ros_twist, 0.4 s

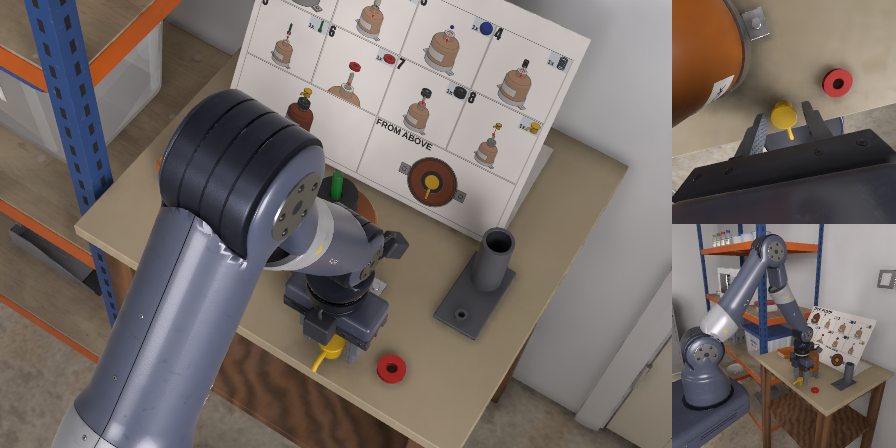R 430 -130 766, 1 -1 -100, -27 -96 0, 50. Camera -127 -230 1910, 53 10 -84, 28 -96 6

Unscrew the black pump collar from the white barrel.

twist: {linear: {x: 0.005, y: 0.002, z: 0.164}, angular: {x: 0.00, y: 0.00, z: -0.62}}
gripper: {position: 0.066}
